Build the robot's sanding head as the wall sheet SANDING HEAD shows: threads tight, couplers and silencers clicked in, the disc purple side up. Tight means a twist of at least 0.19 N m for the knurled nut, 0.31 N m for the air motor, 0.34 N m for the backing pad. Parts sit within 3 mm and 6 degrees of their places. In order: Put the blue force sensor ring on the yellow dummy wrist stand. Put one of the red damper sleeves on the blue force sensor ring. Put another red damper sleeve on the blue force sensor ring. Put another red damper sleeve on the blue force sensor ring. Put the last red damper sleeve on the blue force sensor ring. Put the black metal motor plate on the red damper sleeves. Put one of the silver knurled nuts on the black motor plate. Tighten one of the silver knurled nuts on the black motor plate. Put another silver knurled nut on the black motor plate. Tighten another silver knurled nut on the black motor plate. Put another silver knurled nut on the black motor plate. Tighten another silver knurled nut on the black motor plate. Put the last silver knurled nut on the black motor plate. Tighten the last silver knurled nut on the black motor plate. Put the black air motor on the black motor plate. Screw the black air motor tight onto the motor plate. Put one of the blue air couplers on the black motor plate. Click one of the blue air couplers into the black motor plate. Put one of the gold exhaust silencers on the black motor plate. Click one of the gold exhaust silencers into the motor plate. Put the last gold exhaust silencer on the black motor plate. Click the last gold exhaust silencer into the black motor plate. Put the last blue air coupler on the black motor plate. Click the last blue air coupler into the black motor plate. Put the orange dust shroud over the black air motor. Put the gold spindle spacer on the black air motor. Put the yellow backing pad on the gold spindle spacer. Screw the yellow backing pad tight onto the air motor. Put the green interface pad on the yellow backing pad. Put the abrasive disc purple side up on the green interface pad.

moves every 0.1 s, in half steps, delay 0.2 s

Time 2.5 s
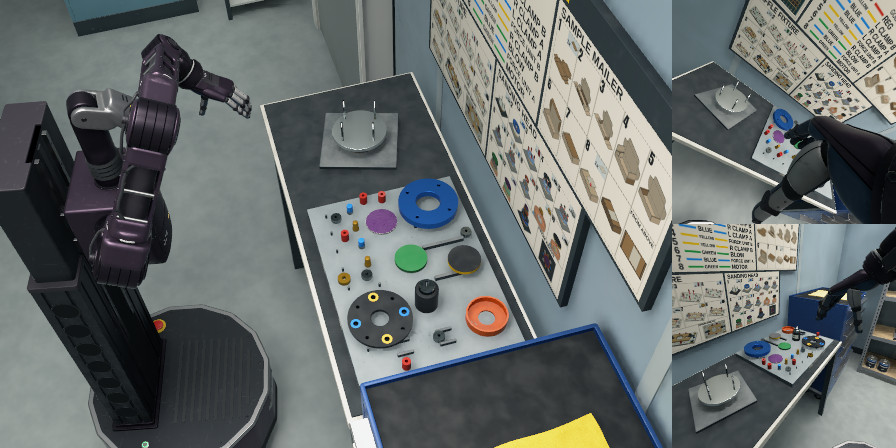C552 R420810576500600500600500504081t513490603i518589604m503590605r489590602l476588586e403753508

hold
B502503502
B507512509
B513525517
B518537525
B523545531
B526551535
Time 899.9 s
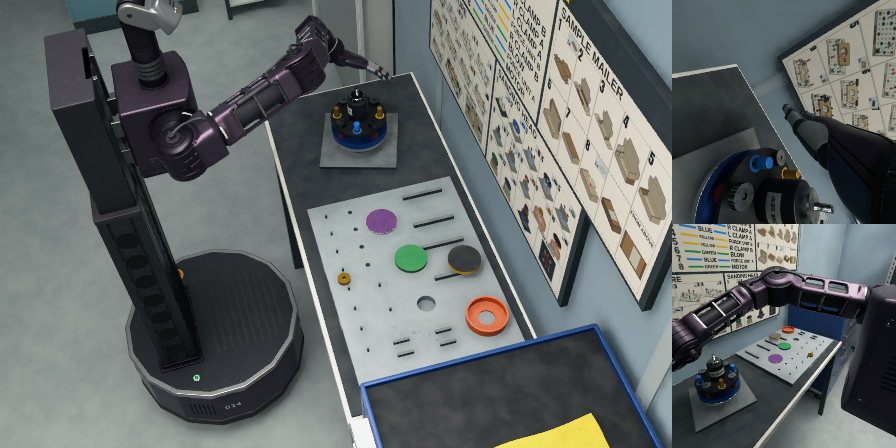C552 R493860643509594466596501528022t550585563i522618585m504623592r486617587l466598577e463795587

Rt475464501i498443505m502439461r505431467l514439481
Rt477471495m502474463r505462458l510458466
Rt484481494i500488497l508485471
Rt494492497i500495499m500499494
Rt497498498i500496499r500500495l501500495
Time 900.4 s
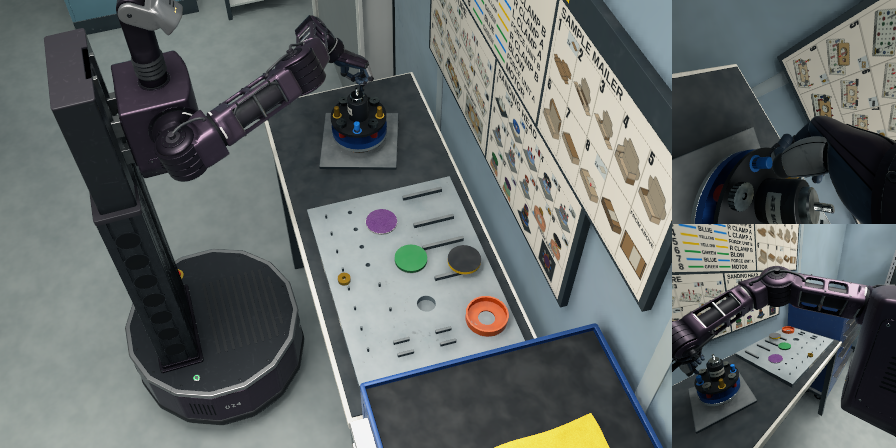C552 R493860643509594466596501528000t524543571i514544606m505537566r491534563l480533559e463795587

Rt498498499i500498500
Rl500500498
R498500500
R498502500
R498504500
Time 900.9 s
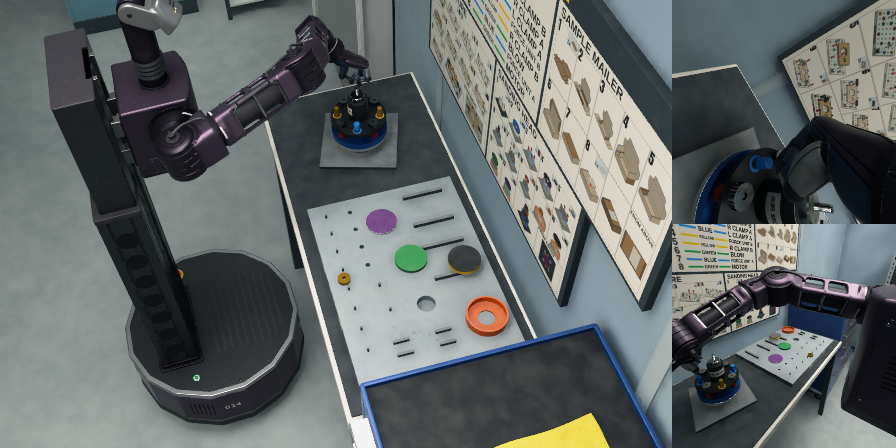C552 R493860643509594466596501528000t518537568i515539604m505537563r491534556l481533551e463795587

R498506500
R498506500
R498506500
R498506500
R496506500
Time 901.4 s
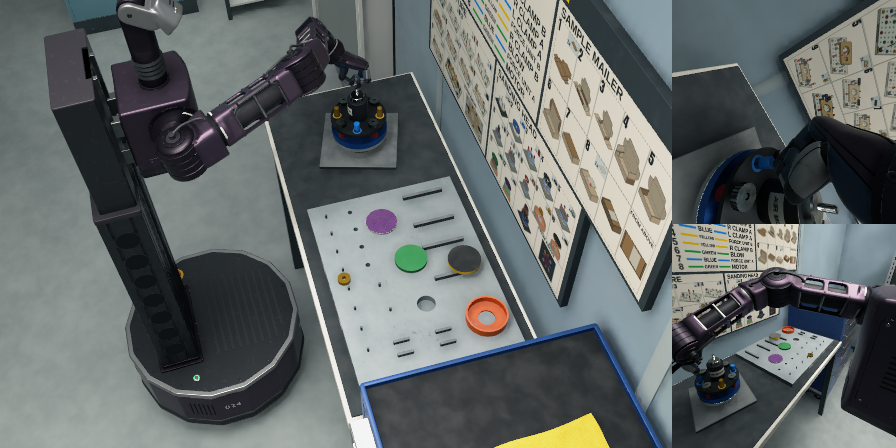C552 R493861643509594466596501528000t518537568i515539604m505537563r491534556l481533551e463796587

R496506500
R496508498i500502501
hold
R496510498
hold
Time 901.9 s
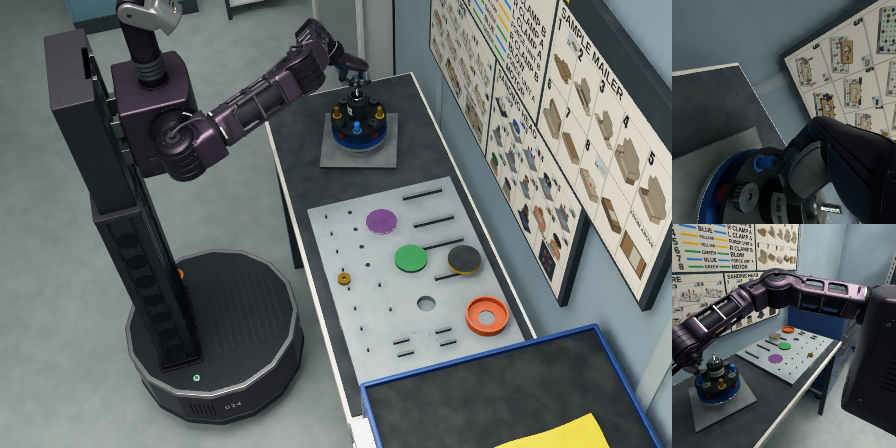C552 R493862643510594466596500528000t518537568i515539604m505537563r491534556l481533551e463796587

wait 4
R498512498
R498514498
Ri499501500
hold
R496516498
Ri499502501
R496516498498500502500i499503501
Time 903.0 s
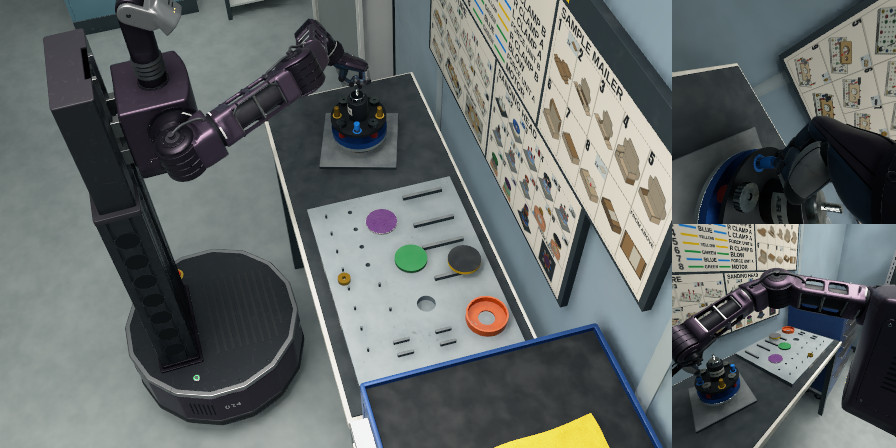C552 R493862643510594467596500528000t518537568i514540604m505537563r491534556l481533551e463796587

hold
Ri500501500
hold
Ri499502501
Ri499504501
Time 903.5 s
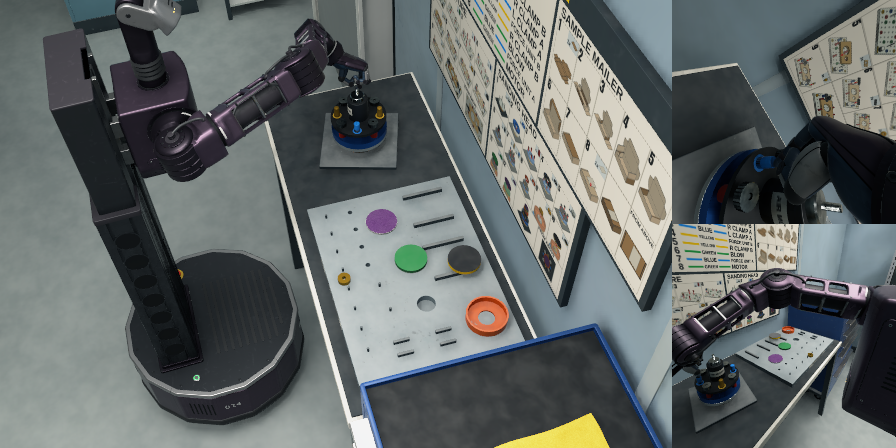C552 R492862643510594466596500528000t518537568i514540605m505537563r491534556l481533551e463796587

Ri499503501
R496514498
R498510498i499504501
R498506498i499502501
R500500498i499503501
R500494500i499502501
R502492500i500500499
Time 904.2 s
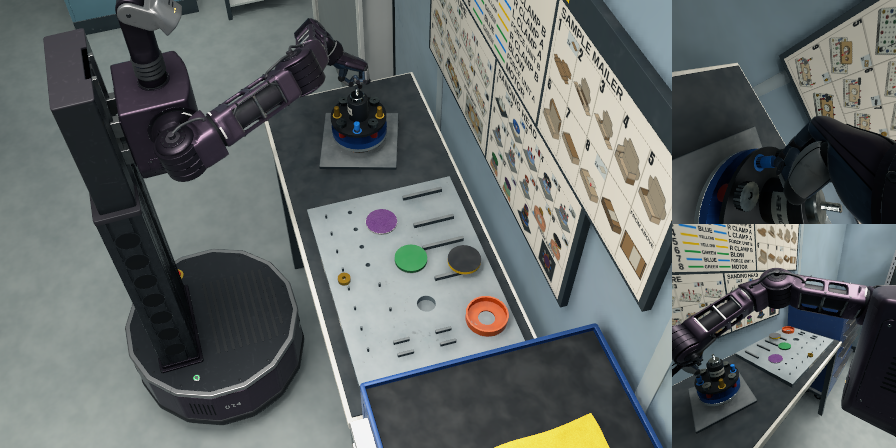C552 R492862643509594466596501528000t518537568i514541605m505537563r491534556l481533551e463796587

R502492502i500497499
R500494504
R500496504i500497499
Ri500499500
hold
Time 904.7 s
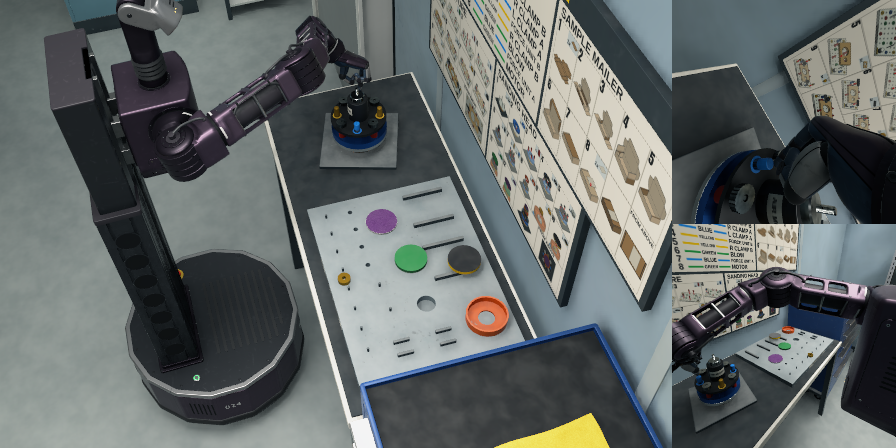C552 R493860643509594466596501528000t518537568i514540605m505537563r491534556l481533551e463795587

R498498500
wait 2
Ri500501500
Rt499500507i499508502
Rt498493525i498524504
Rt496472536i497538502
Rt496457527i499539498l501500500
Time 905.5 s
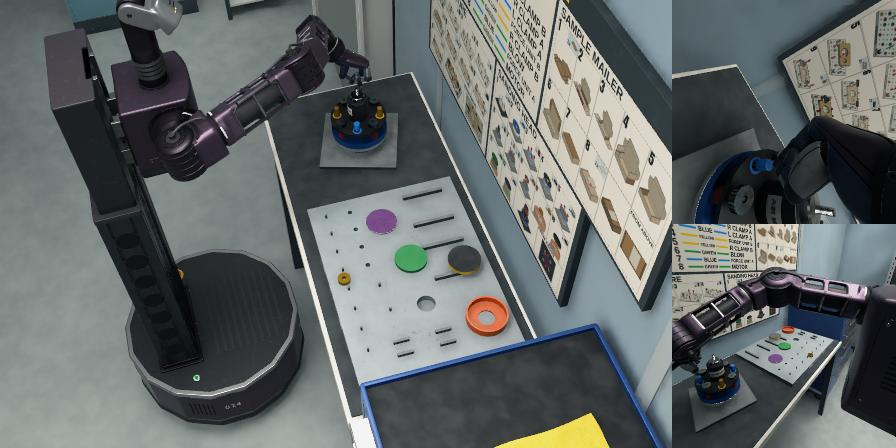C552 R493860644509594466596501528000t517537572i514543605m505537563r491534556l481533551e462795588

Rt497462511i500527496
Rt499477499
hold
Rt500496499
hold
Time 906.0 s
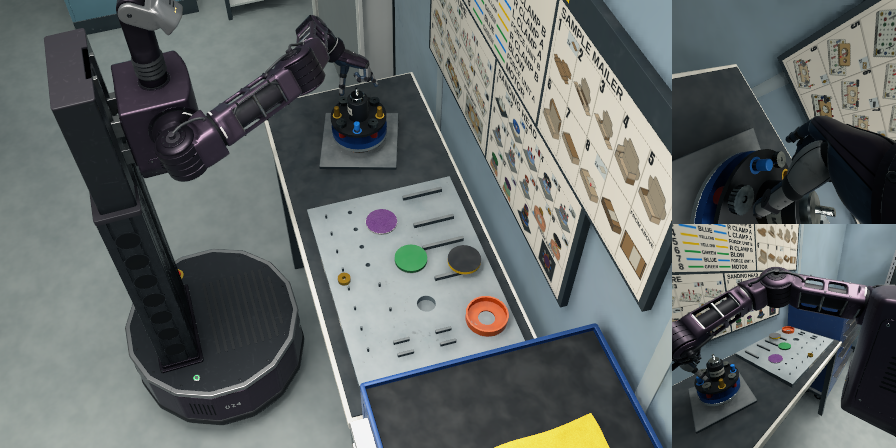C552 R493860644509594466596501528058t513491604i512587605m505537563r491534556l482533551e462795588

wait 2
R498500500t500502501i500498501
R498502500t500508502i500492502m500500499r500500499l500500499
R498504500t500504501i500496501r501500500
R498506500t500511501i500491500r500500501
R498508500t500509500i500491499r500500501
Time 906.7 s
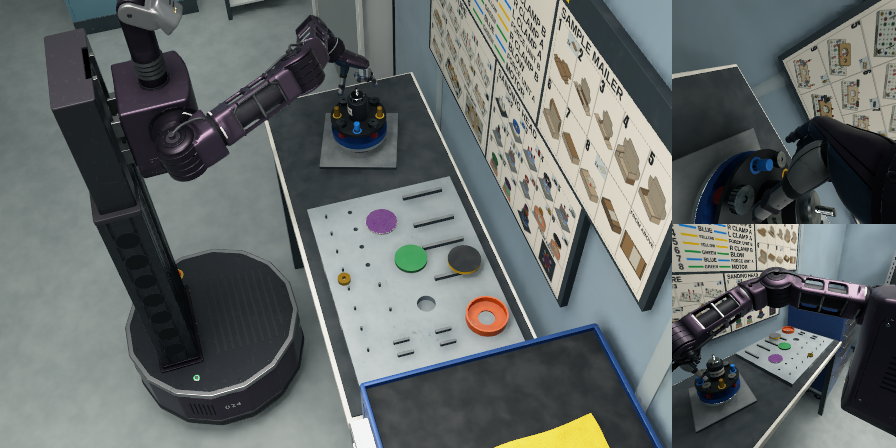C552 R493860644509594466596501528053t513493604i512582606m505537562r492534555l482533550e463796588

R498510500t500508499i500491499m500500501
R498510502t500507499i500490500
R498510502t500510500i500488500
R498510500t500511500i500488500
R498510500t500510500i500494500e502514498
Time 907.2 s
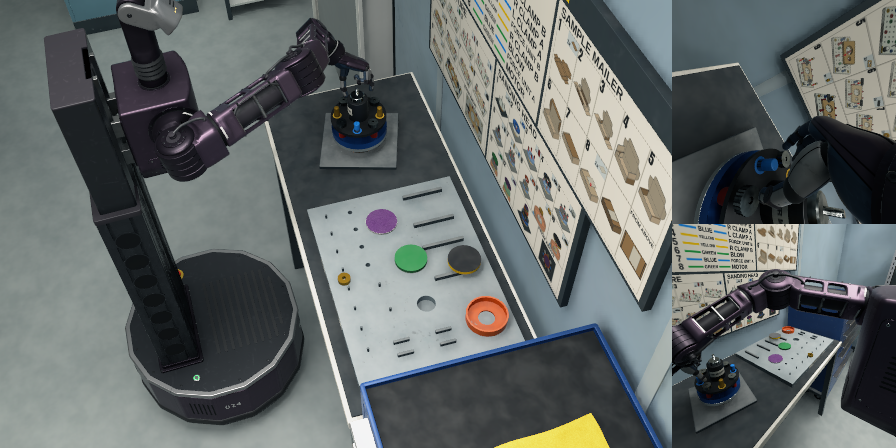C552 R493863644509593466596501528033t513506605i513568605m505537563r492534556l482533550e462797588

R498508500t500509500i500496500e502512498
R500504500t500507499i501489498m500500499r500500499e502508498
R500500500t500503500i500499500
R498502500t500509498i501492498
Rt499500500i499504501
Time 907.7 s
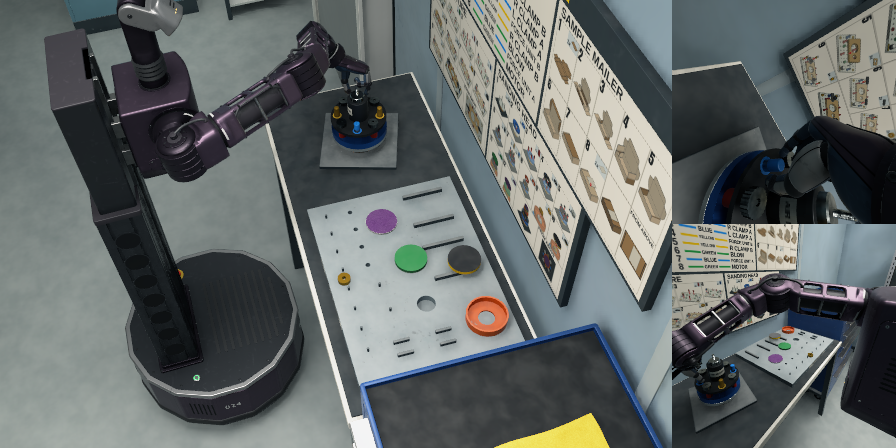C552 R493865644509594466596501528012t513521604i513554605m505537562r492534555l482533550e463800588

Rm500500501
Rt500496501
Ri500502500
hold
Rt500506500i500494500
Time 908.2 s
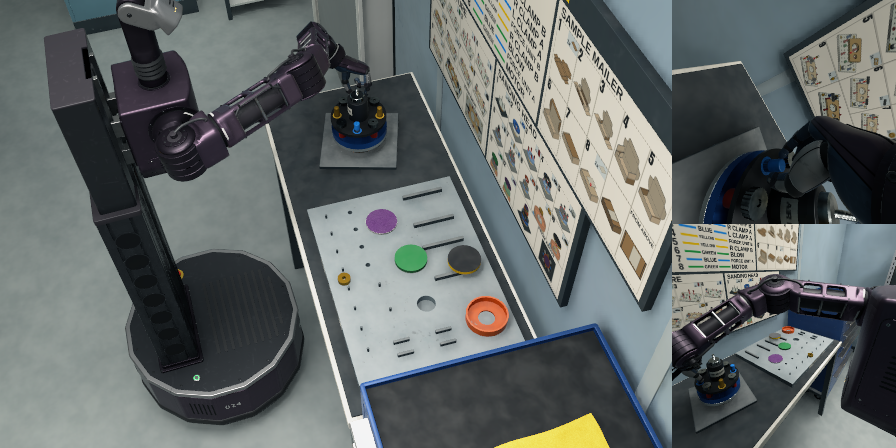C552 R493865644509594466596501528014t513521605i513557605m505537563r492534555l482533550e463800588

Ri500495500
Rt500506500i500494500
Rt500505500i501494500
Rt500500499i501494500
Rt500503499i500496499m500500499
Rt500505499i500496498m500500498r500500499l501500499
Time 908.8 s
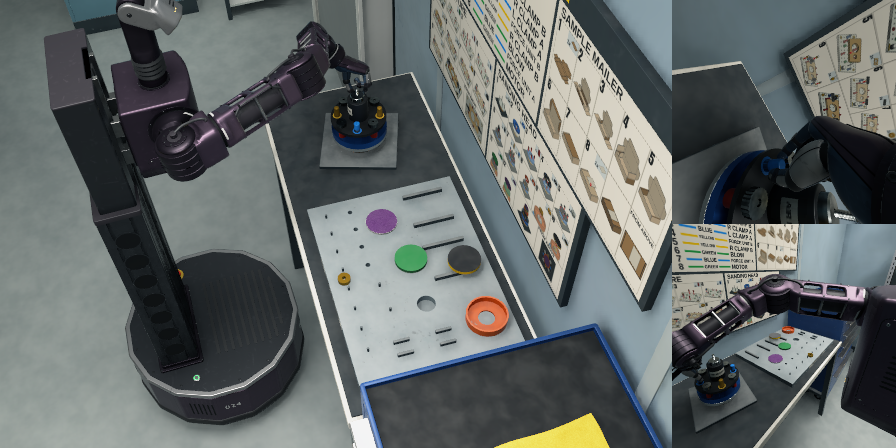C552 R493865644509594466596501528005t513526605i513551606m505537563r492534555l482533550e463800588

Rm500500497r500500498
Rt500504499l500501498
Rm500500498r500501498
hold
hold
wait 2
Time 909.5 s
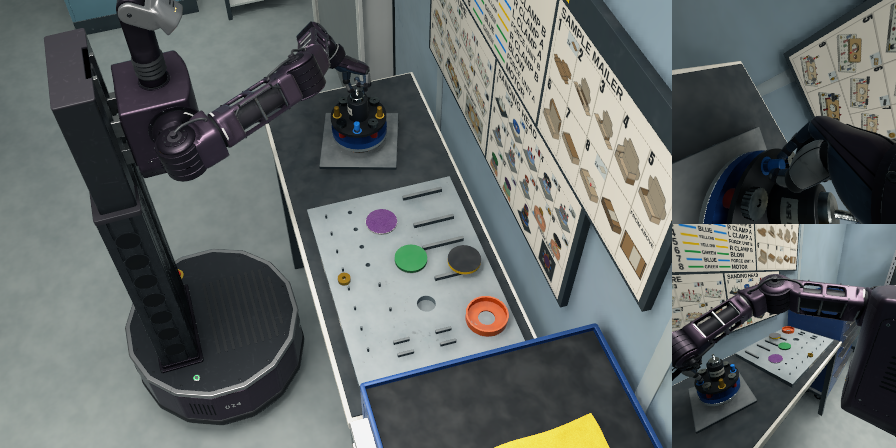C552 R493865644509594466596501528005t513526605i513550606m505537559r492535552l482534547e463800588

R498498500
hold
R498496500
hold
hold
R498496500
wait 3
Rt500502500i500498500
Rt500501500i500501500
Rt500498500i500502500
Rt500496500i500504500
Rt500492500i500509500m500500501r500500501l500500501
Rt500494500i499507500m500500502
Rt500497500r500500502l500500501
Rm500500502l500500501
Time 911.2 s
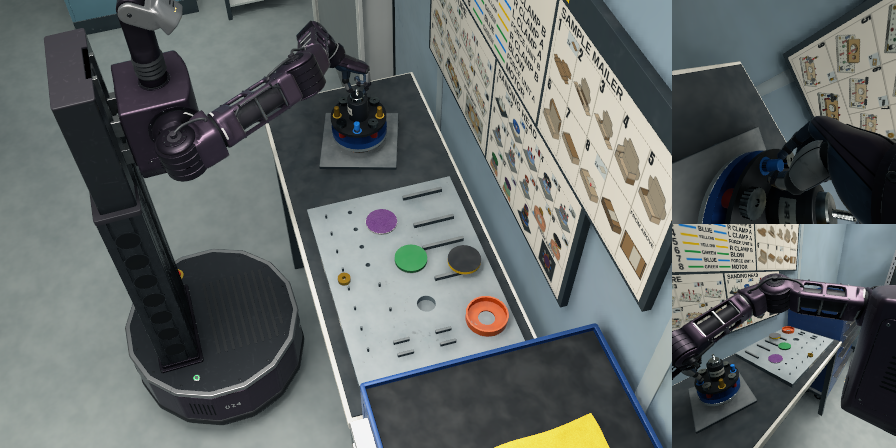C552 R493865644509594466596501528012t513522605i513555606m505537559r492535553l482534548e463799588

hold
Rr500499501
hold
Rl501499501
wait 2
R498490502i500501500
R498478502t500498500i500503500
R498456506e492466503
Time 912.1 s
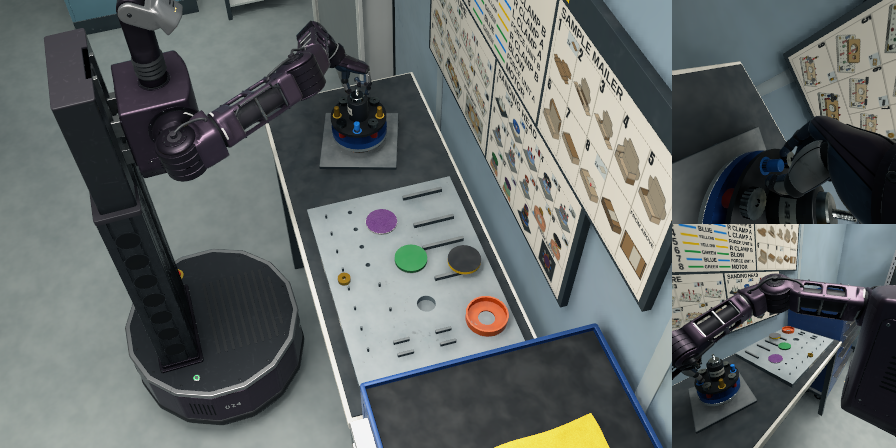C552 R493864644509594466596501528017t513519605i512560606m505537562r492534555l482533550e463799588

R498436506t500496500i500503500e490450503
R496418506506500500500t500493500i500507500e493438491
R496408498510500503500t500496500i500503500e500434476
R499408484514500503500t500488500i500511500
R502418470516502503500t500496500i500503500
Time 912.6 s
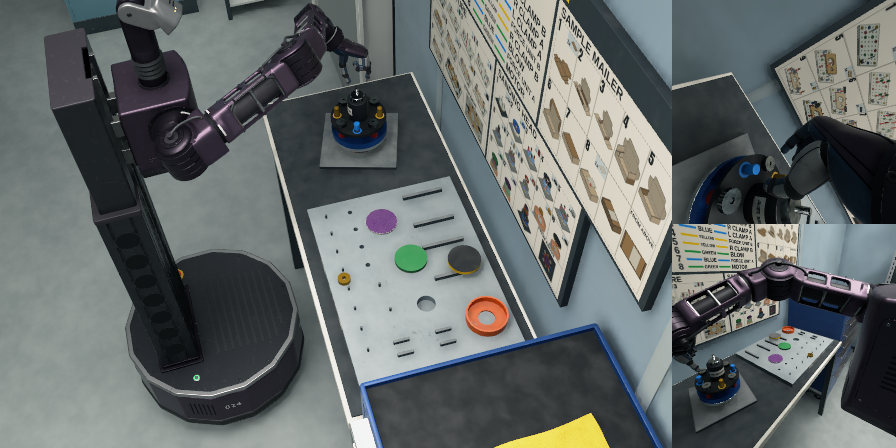C552 R493848645509595469596500528027t512512605i512567606m505537562r492534555l482533550e461787586

R508444448516504503500t500489499i500510499
R516468427516508503500t500492499i500508499
R521484411516510505500t500491500i500509500e522454407
R522494405516510505500i500505500e507444408
R520494403514510505500t500495500i500505500e506454404
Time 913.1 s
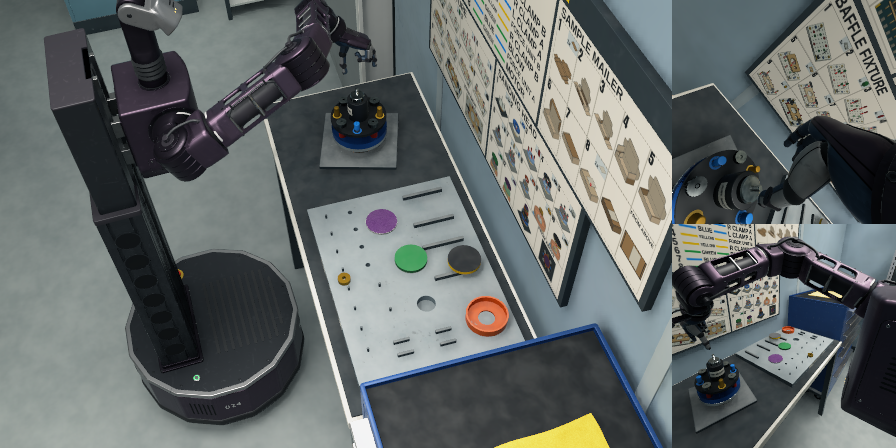C552 R496835631505598483597499524047t512499605i512580605m505537562r492534555l482533550e467774567

R520494403514510503500t501494499i501506499e510476397
R524494404516510503500e511492393
R524496404514510503500t500496499i500504499e507500392
R526500406512510503500t500497499e502504400
R530504408508510503500
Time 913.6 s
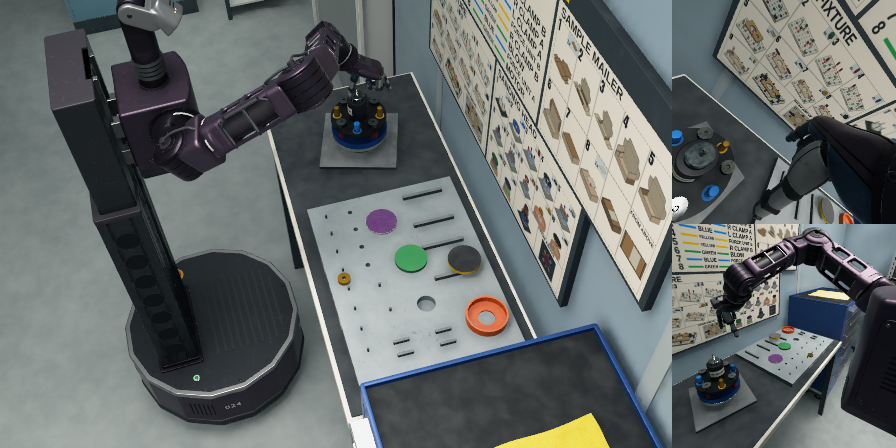C552 R501834607501600496599499516058t513491604i513588604m505537562r492534555l482533550e469768541

R533508412504512502500
R537512415500514500500
R539512415500514500500
R539512417500514500500
R539512415500514500500
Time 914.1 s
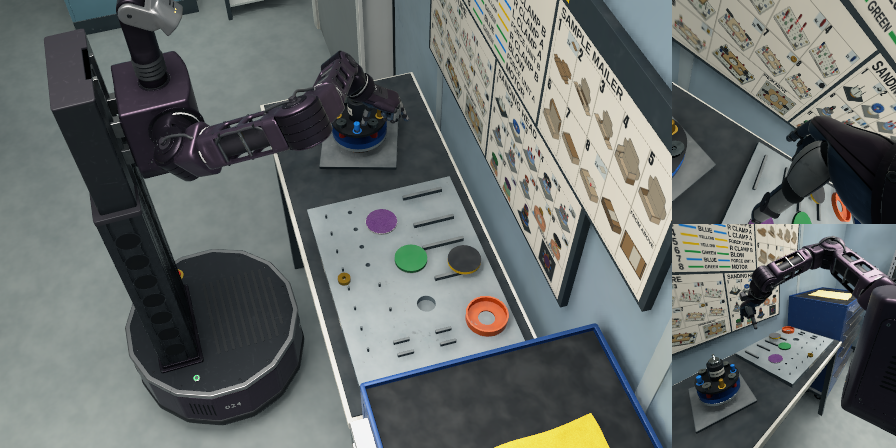C552 R510837584500600500600500505061t513489603i513588604m505537562r492534555l482533550e468772520

R539514415498514500500
R541514413498514500500e489534443
R541514413498514500500
R541514415500514500500
R541512415500514498500e488538455
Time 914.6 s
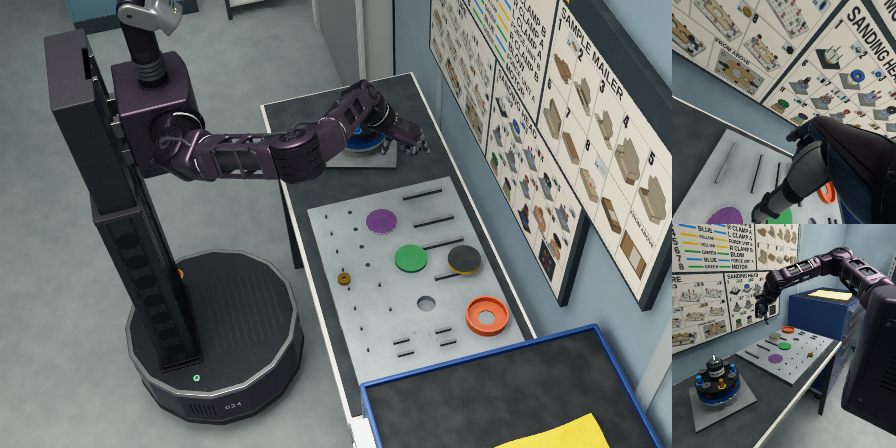C552 R521840561499600500600501493061t513489603i513588604m505537562r492534555l482533550e465779506

R541512415498514498500e487538459
R539512413498516500500
R539512413500514500500
R539512415500514500500
R541512415498514498500e494532479
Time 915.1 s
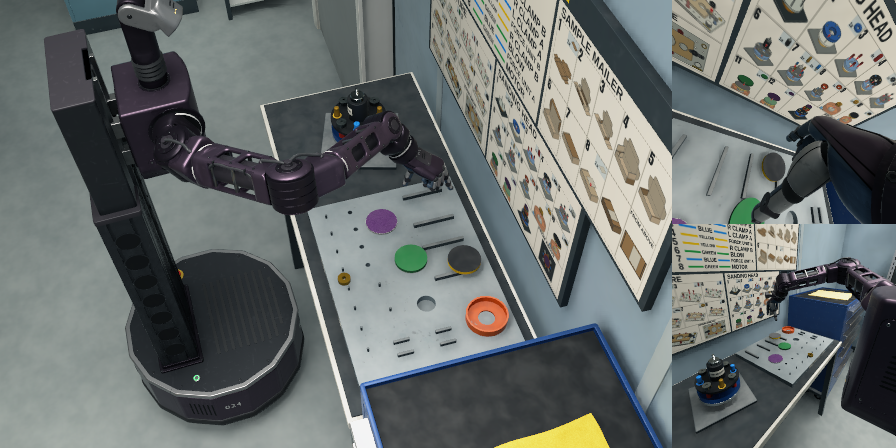C552 R531844539499600500598501480061t513489603i513588604m505537562r492534555l482533550e461787496

R541512415498514498500
R541512415500514498500
R541512415500514500500
R539512415500516500500
R539514415498514498500
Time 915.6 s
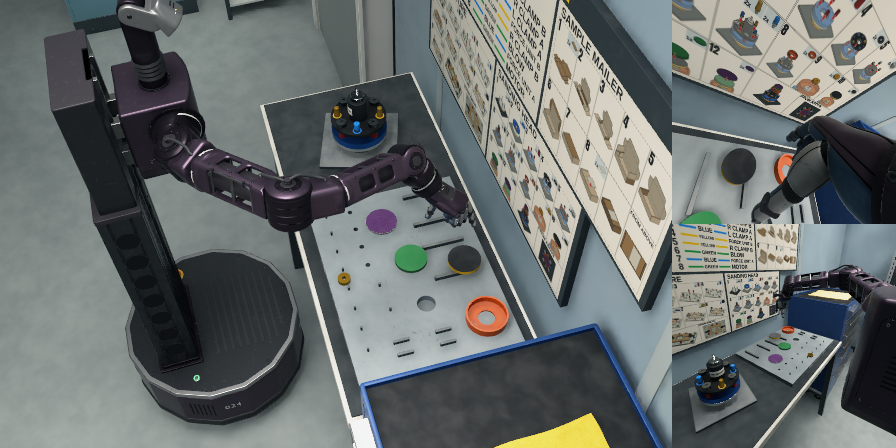C552 R542847517499600501595501469061t513489603i513588604m505537562r492534555l482533550e460793493

R541516417498512498500
R541518421498512498500
R538520429500510498500
R533522436500508498500
R528518450
